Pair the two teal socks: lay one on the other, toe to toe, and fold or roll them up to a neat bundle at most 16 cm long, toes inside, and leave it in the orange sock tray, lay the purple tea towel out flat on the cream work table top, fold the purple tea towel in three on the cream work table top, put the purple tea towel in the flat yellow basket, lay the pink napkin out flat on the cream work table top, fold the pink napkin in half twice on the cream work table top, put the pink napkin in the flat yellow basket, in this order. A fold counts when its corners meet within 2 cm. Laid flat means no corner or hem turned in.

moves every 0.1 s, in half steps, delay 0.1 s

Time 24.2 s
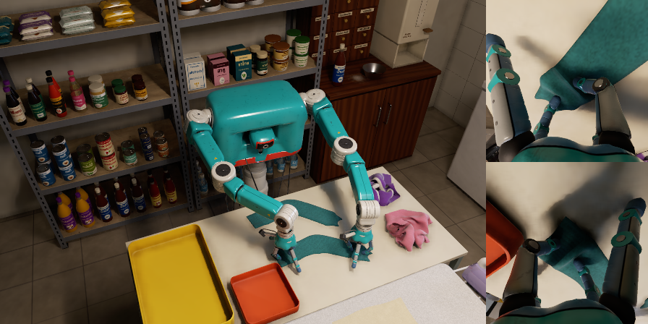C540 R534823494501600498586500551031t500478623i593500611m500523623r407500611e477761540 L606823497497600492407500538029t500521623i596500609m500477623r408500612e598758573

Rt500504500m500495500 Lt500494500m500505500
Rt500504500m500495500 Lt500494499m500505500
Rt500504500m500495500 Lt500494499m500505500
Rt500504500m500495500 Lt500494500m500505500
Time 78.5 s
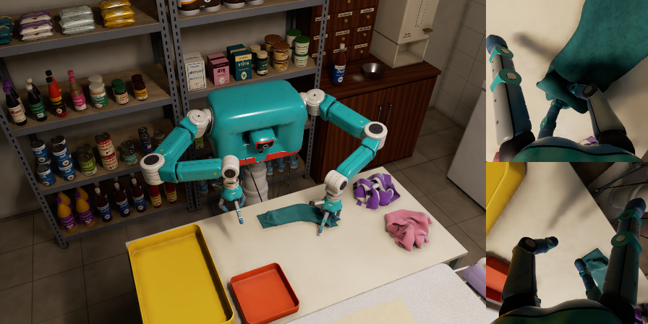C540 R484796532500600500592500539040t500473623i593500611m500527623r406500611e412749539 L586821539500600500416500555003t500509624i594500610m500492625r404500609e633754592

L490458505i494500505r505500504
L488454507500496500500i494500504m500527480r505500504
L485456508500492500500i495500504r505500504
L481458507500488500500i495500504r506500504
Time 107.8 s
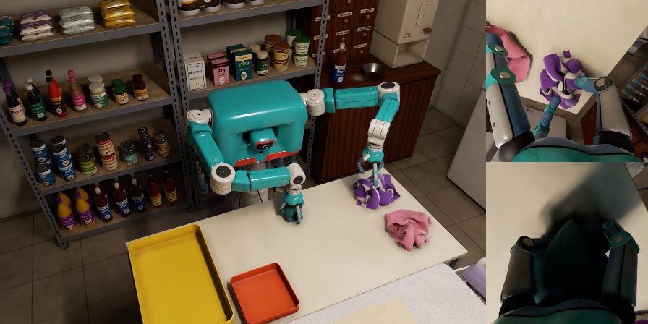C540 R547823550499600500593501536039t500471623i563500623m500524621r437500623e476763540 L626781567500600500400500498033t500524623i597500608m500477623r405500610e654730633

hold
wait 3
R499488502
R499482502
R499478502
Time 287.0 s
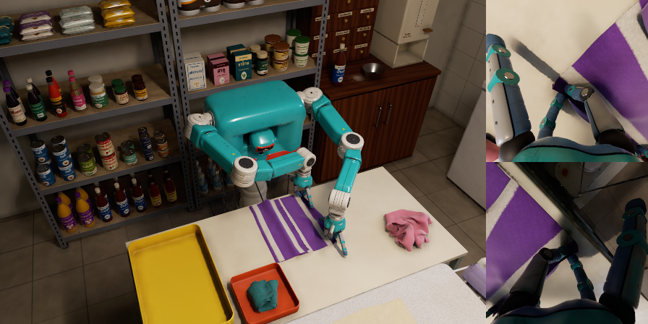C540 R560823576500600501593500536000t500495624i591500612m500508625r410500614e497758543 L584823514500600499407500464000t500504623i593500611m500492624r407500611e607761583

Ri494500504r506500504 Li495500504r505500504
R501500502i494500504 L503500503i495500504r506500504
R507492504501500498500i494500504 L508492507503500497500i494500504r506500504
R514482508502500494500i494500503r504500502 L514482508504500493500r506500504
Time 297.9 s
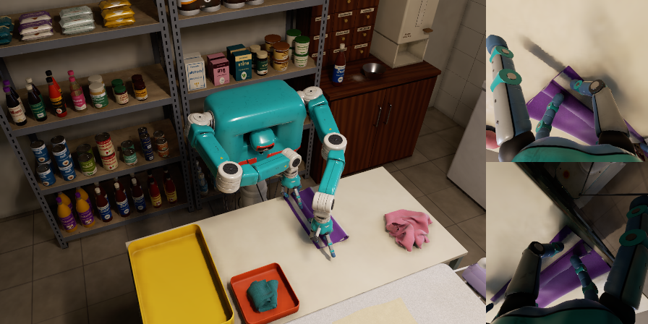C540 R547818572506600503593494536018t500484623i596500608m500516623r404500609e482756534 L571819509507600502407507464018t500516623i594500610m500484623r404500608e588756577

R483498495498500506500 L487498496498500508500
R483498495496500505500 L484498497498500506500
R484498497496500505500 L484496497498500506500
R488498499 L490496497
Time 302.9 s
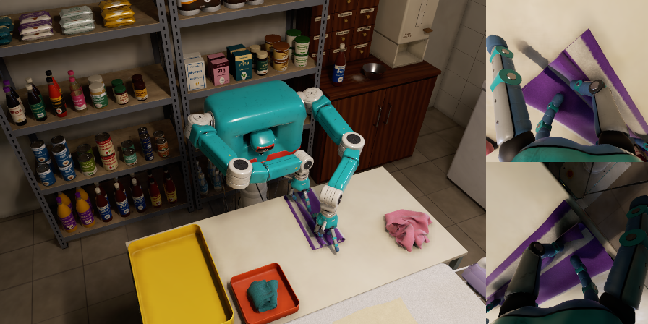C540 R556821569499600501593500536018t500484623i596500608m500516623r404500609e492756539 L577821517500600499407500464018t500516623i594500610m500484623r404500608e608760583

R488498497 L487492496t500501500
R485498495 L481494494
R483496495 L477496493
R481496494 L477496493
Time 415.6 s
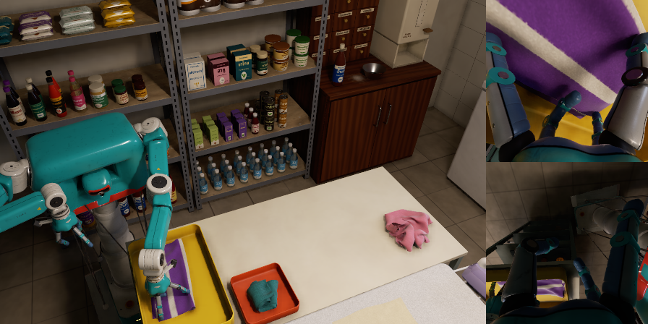C540 R338788491499600500547500588036t500475623i592500612m500524623r404500609e276737453 L421824449501600495598500517069t500597607i598500607m500514598r424500622e417761523

hold
L498498504500504500500
L496498503500506500500
L496498503501508498500
L493498501501512498500
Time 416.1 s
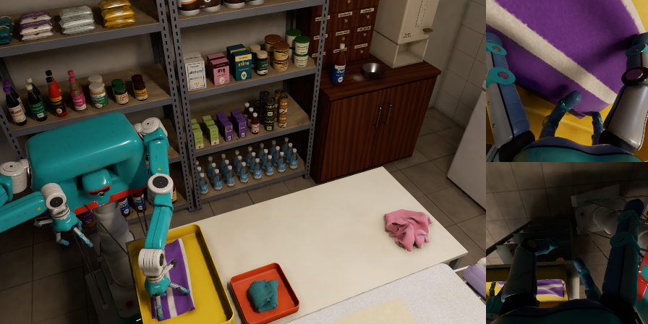C540 R338788491499600500547500588036t500475623i592500612m500524623r404500609e276737453 L420824449501600495599500515069t500597607i598500607m500514598r424500622e418761524

L491498500501512498500
L493498501500512500500
L495498502500512500500
L497498501501512498500
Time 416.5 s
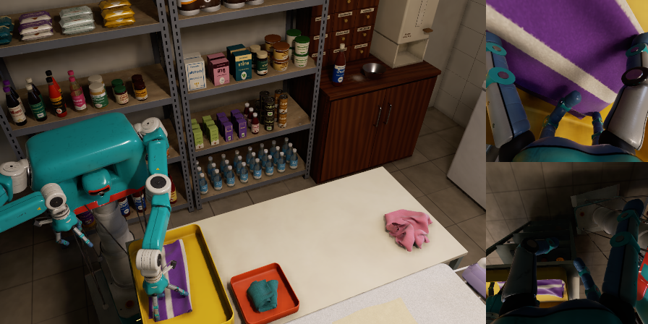C540 R338788491499600500547500588036t500475623i592500612m500524623r404500609e276737453 L419824448501600495600499506069t500597607i598500607m500514598r424500622e417761523

L493498501501510498500
L493498501501506498500
L498498504500504500500
L498498504
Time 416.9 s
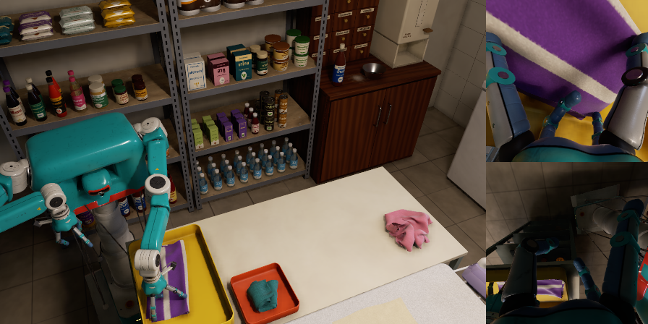C540 R338788491499600500547500588036t500475623i592500612m500524623r404500609e276737453 L418824448502600495600498500069t500597607i598500607m500514598r424500622e416761523

hold
hold
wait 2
L496496503503502499500
L494498504503506499500
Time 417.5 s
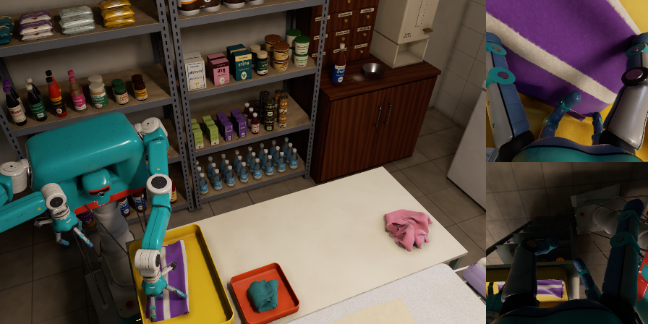C540 R338788491499600500547500588036t500475623i592500612m500524623r404500609e276737453 L418824448501600494600498499069t500597607i598500607m500514598r424500622e416761523

L491498505500506500500
L493498506500506500500
L494498504502506501500
L492496503503506499500
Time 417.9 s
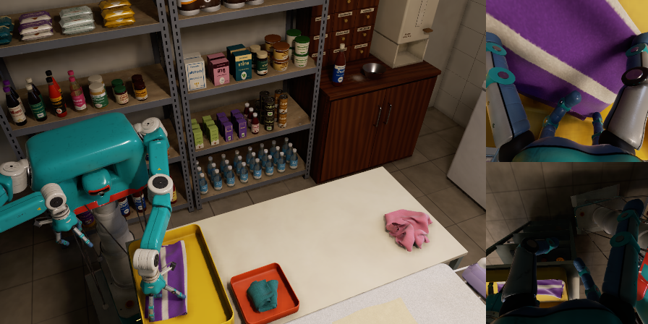C540 R338788491499600500547500588036t500475623i592500612m500524623r404500609e276737453 L417824449502600494600498495069t500597607i598500607m500514598r423500621e418761524

L494496504
L498498504500502500500
hold
hold
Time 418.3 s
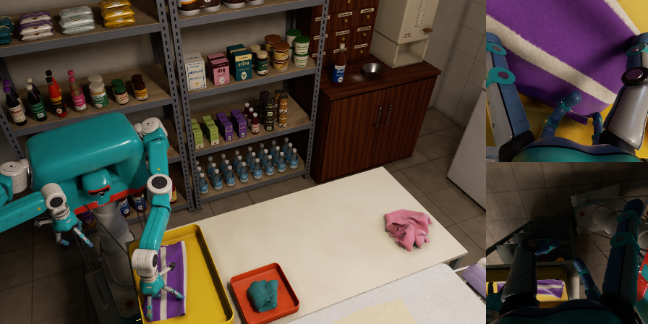C540 R338788491499600500547500588036t500475623i592500612m500524623r404500609e276737453 L416824449501600495600498492069t500597607i598500607m500514598r423500621e418761524

L498496504
hold
hold
L499480502
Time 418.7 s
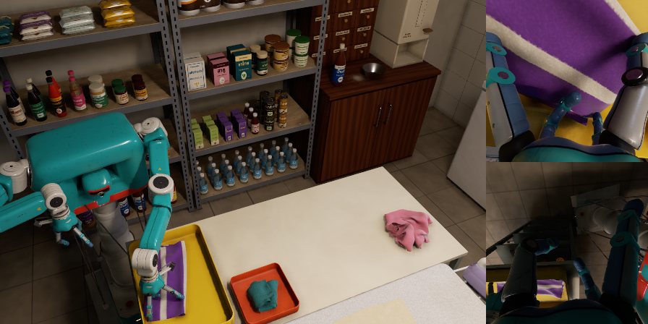C540 R338788491499600500547500588036t500475623i592500612m500524623r404500609e276737453 L416824449501600495600498492069t500597607i598500607m500514598r423500621e419761524

L502466505
L514470518502494501500
L524484533504488502500
L531494539505486503500
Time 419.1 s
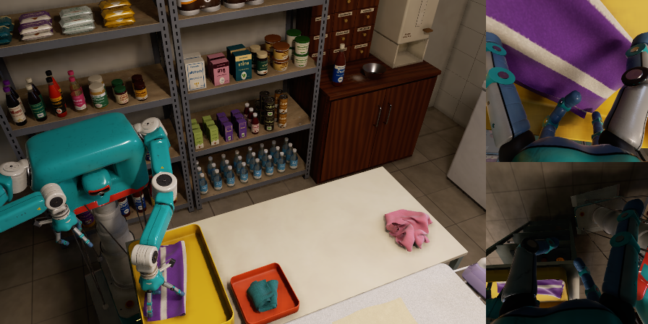C540 R338788491499600500547500588036t500475623i592500612m500524623r404500609e276737453 L417819450501600495600498494069t500597607i598500607m500514598r425500622e424760525

L528500535505488503500
L515512520503492504500
L506522507
L499516502500500500500
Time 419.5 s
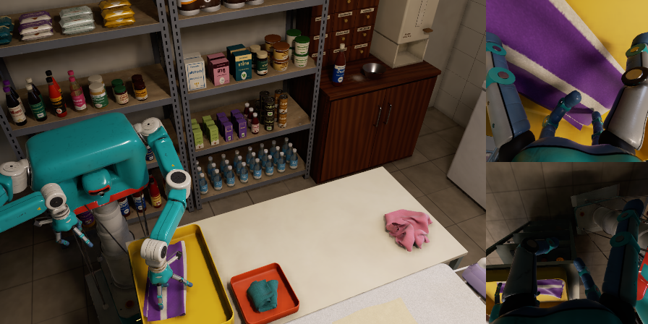C540 R338788491499600500547500588036t500475623i592500612m500524623r404500609e276737453 L423821457500600498600500503069t500597607i598500607m500514598r425500622e434762529

hold
hold
hold
hold
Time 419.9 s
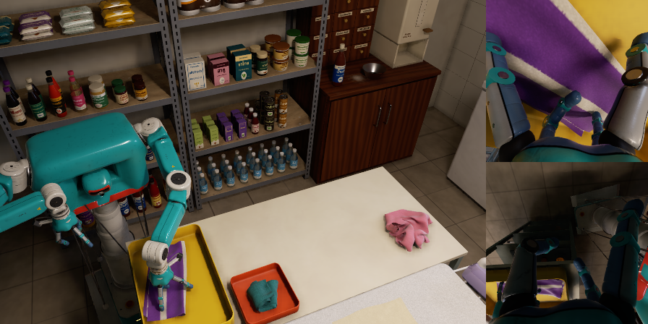C540 R338788491499600500547500588036t500475623i592500612m500524623r404500609e276737453 L423823457500600498600500502069t500597607i598500607m500514598r425500622e434762529

L509498504500496500500
L517498506502490501500
L526496506502486501500
L530496507502484501500
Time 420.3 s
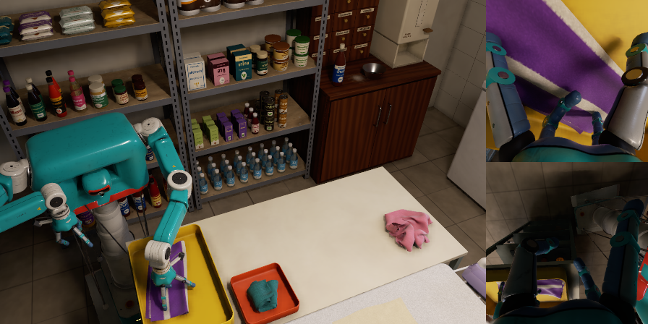C540 R338788491499600500547500588036t500475623i592500612m500524623r404500609e276737453 L426822457500600499600501508069t500597607i598500607m500514598r424500622e435762530

L535498510502482501500
L535498510503480499500
L533498509503480499500
L529496509500482500500
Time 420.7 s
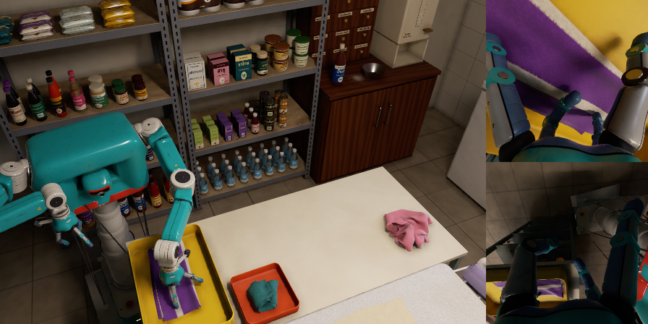C540 R338788491499600500547500588036t500475623i592500612m500524623r404500609e276737453 L433822459500600500597500522069t500597607i598500607m500514598r424500622e438762531

L524496509500486500500
L517496506502490501500
L507496503
hold
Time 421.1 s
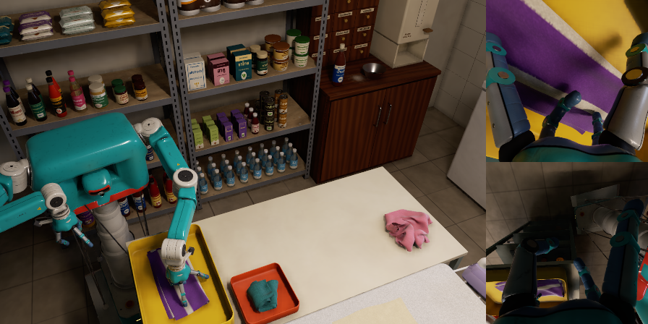C540 R338788491499600500547500588036t500475623i592500612m500524623r404500609e276737453 L437822460499600500595501530069t500597607i598500607m500514598r424500622e440762532

hold
hold
hold
L499490502
L499482502
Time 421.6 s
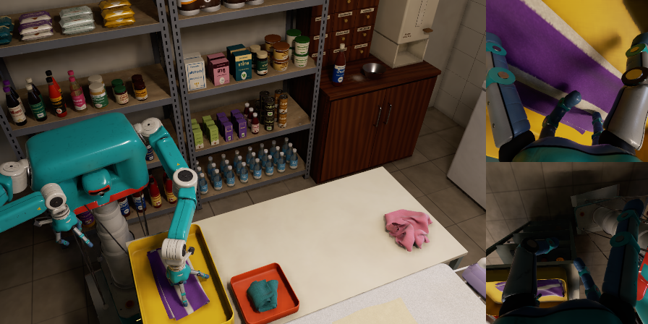C540 R338788491499600500547500588036t500475623i592500612m500524623r404500609e276737453 L437822460499600500595501530069t500597607i598500607m500514598r424500622e440762532

L500478500
L500476500
L502478501
L499482502
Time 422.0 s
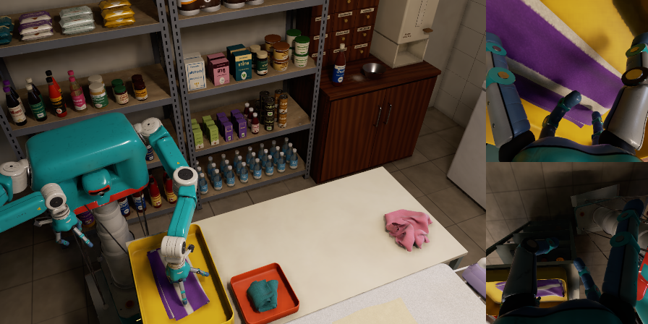C540 R338788491499600500547500588036t500475623i592500612m500524623r404500609e276737453 L438818460499600500595501530069t500597607i598500607m500514598r425500622e441760532

L499488502
hold
hold
hold
L496494494498504499500t500472515i499500501m500464525r479500486
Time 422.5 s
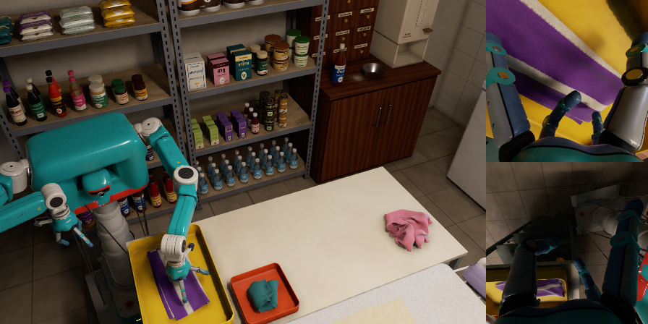C540 R338788491499600500547500588036t500475623i592500612m500524623r404500609e276737453 L438816460499600500595501530069t500597607i598500607m500514598r425500622e441759532

L495490487494506499500t500463516
L495486482492508498500t500465511
L498484481492510498500t500477503m500485506
L495484478492512498500m500494502
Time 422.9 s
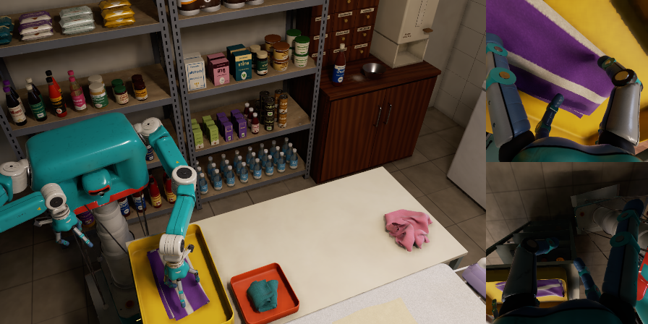C540 R338788491499600500547500588036t500475623i592500612m500524623r404500609e276737453 L437814456500600495597501524063t500557623i597500608m500480622r405500609e439758531

L495484478491512500500t500493500
L495486482491510500500t500493500
L497490488494506499500t500490500
L497494492t500488500
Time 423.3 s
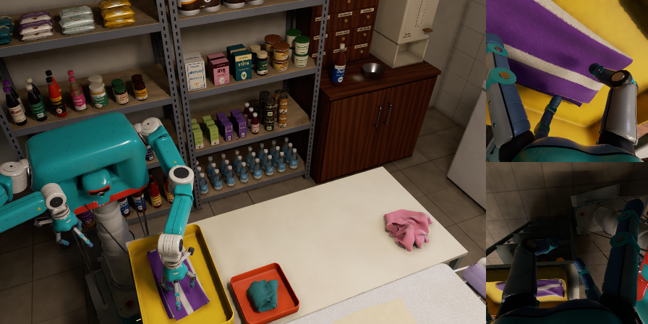C540 R338788491499600500547500588036t500475623i592500612m500524623r404500609e276737453 L436812452499600490599502517056t500548623i597500608m500478623r404500609e437757530

Lt500488500
Lt500488500
Lt500488500
Lt500488500
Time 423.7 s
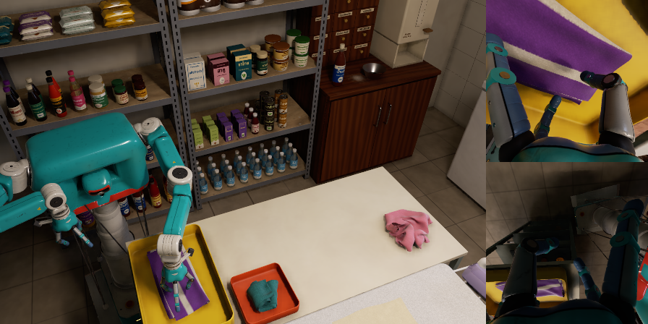C540 R338788491499600500547500588036t500475623i592500612m500524623r404500609e276737453 L436812451500599490599502517039t500531623i597500608m500478623r404500608e436756529

Lt500493500i494500505
Li486500511
Li486500510
L499496502i485500509
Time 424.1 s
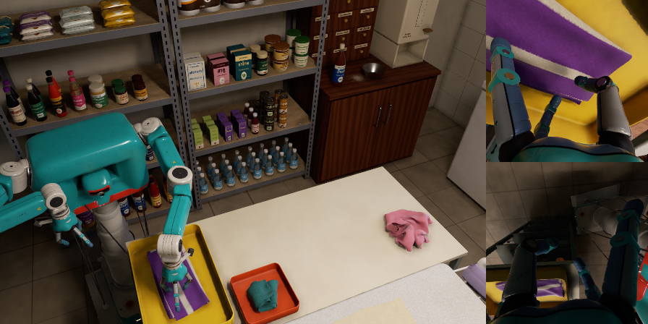C540 R338788491499600500547500588036t500475623i592500612m500524623r404500609e276737453 L436812451500599490599502517032t500524623i589500615m500478623r404500608e436756529

Li484500508
Li484500507
Li484500506
Li483500505
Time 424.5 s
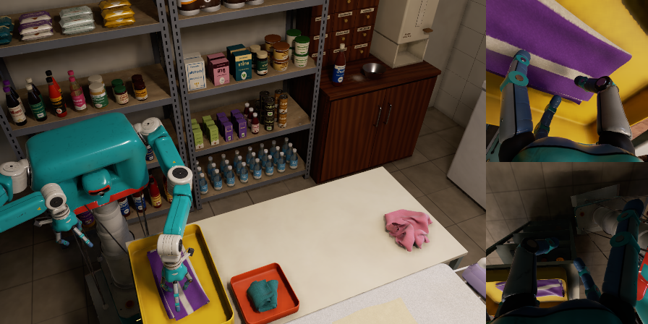C540 R338788491499600500547500588036t500475623i592500612m500524623r404500609e276737453 L436812451500599490599502517032t500524623i570500624m500478623r404500608e436756529

Li483500504
Li483500503
Li483500502
Li483500500
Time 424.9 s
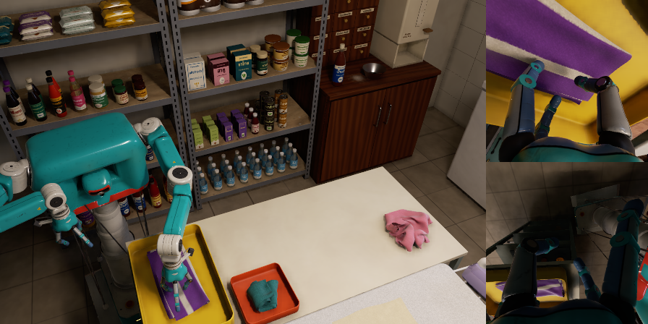C540 R338788491499600500547500588036t500475623i592500612m500524623r404500609e276737453 L436812451500599490599502517032t500524623i550500629m500478623r404500608e436756529

Li483500499
Li505500498
Li483500497
hold
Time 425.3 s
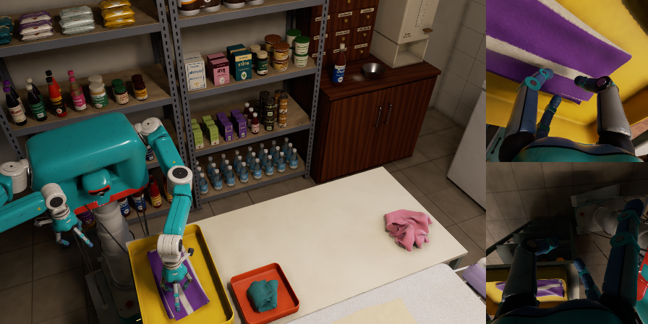C540 R338788491499600500547500588036t500475623i592500612m500524623r404500609e276737453 L436812451500599490599502517032t500524623i537500628m500478623r404500608e436756529

Li484500497
Li484500495
Li485500494
Li485500493
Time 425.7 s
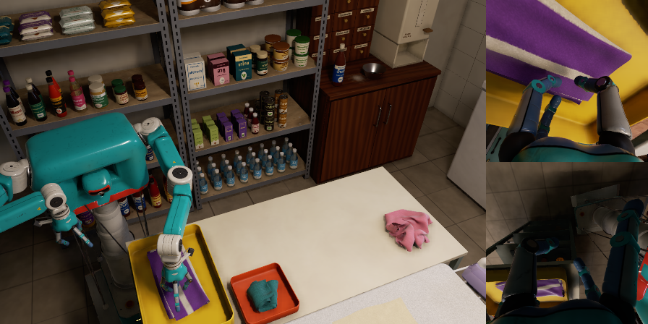C540 R338788491499600500547500588036t500475623i592500612m500524623r404500609e276737453 L436812451500599490599502517032t500524623i517500624m500478623r404500608e436756529

Li486500492
Li486500492
Li487500491
Li488500490
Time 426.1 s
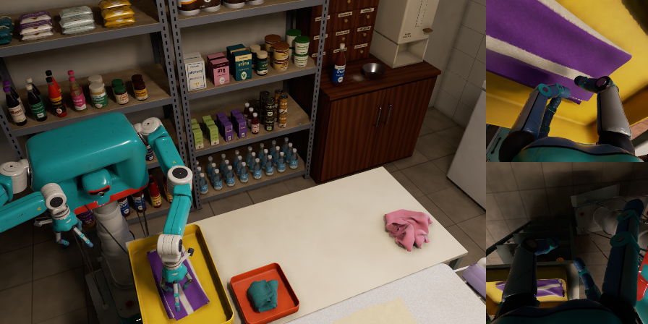C540 R338788491499600500547500588036t500475623i592500612m500524623r404500609e276737453 L436812451500599490599502517032t500524623i498500614m500478623r404500608e436756529

Li490500490
Li493500492
Li495500493
Li497500494
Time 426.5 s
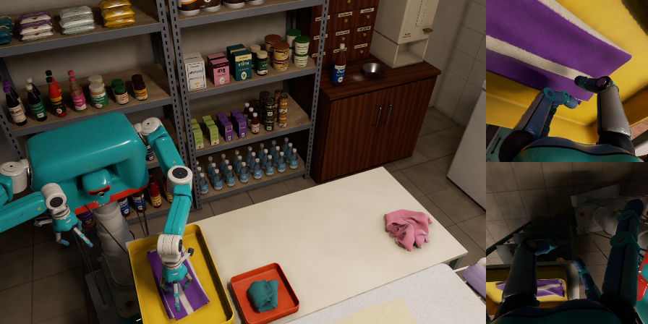C540 R338788491499600500547500588036t500475623i592500612m500524623r404500609e276737453 L436812451500599490599502517032t500524623i489500604m500478623r404500608e436756529

Li498500495
hold
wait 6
L499496493494504499500
L498496481487506499500
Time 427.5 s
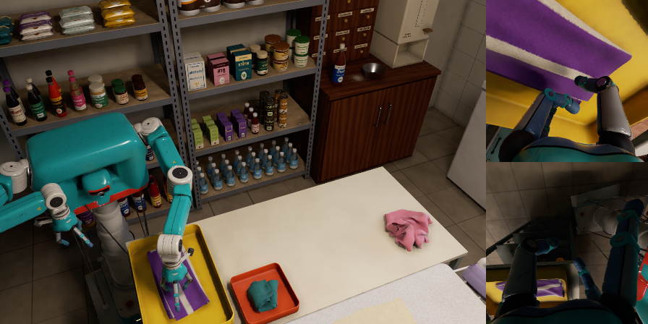C540 R338788491499600500547500588036t500475623i592500612m500524623r404500609e276737453 L436812451500599489599502516032t500524623i486500599m500478623r404500608e436756530

L495500473481508498500
L494506466477510498500
L497510463475510497500
L495512463475510497500
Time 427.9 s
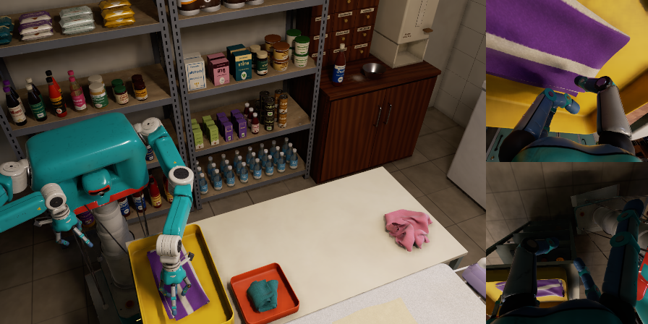C540 R338788491499600500547500588036t500475623i592500612m500524623r404500609e276737453 L435813444500597475600503509032t500524623i486500599m500478623r404500608e437759530

L496514461475510497500
L498518462477508498500
L499520469482506500500
L500520476487504500500
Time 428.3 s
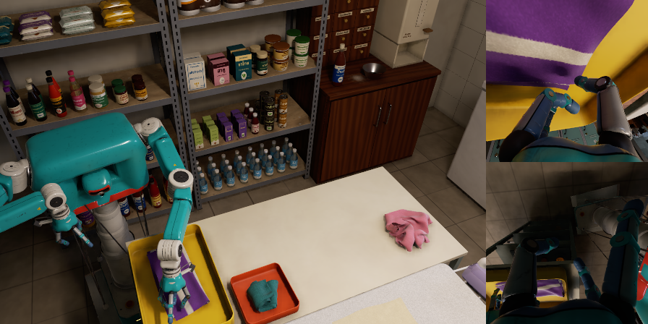C540 R338788491499600500547500588036t500475623i592500612m500524623r404500609e276737453 L435817435499591459600502502032t500524623i486500599m500478623r404500608e434762530

L499512488
L499502497
hold
hold
